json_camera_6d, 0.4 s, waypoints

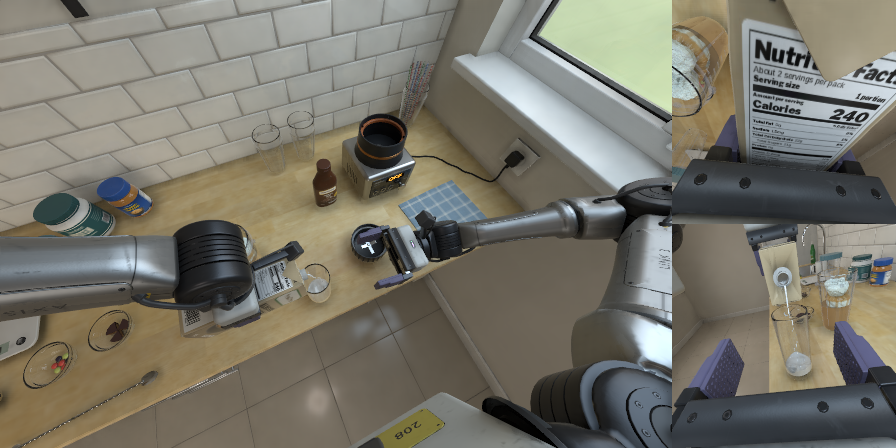R 76 76 473, -95 24 -20, -31 -85 43, 94. L -163 131 392, -16 51 84, 40 81 -42, 60. Camera 621, 0 -45 -89
{"right": {"position": [0.076, 0.076, 0.473], "rotation": [0.060, -0.474, -0.879, -0.309, -0.846, 0.435], "gripper": 0.094}, "left": {"position": [-0.163, 0.131, 0.392], "rotation": [0.901, -0.275, 0.336, 0.404, 0.815, -0.416], "gripper": 0.060}}

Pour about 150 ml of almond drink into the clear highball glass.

{"right": {"position": [0.076, 0.076, 0.473], "rotation": [0.061, -0.474, -0.879, -0.309, -0.846, 0.435], "gripper": 0.094}, "left": {"position": [-0.163, 0.131, 0.391], "rotation": [0.901, -0.276, 0.335, 0.404, 0.815, -0.416], "gripper": 0.049}}
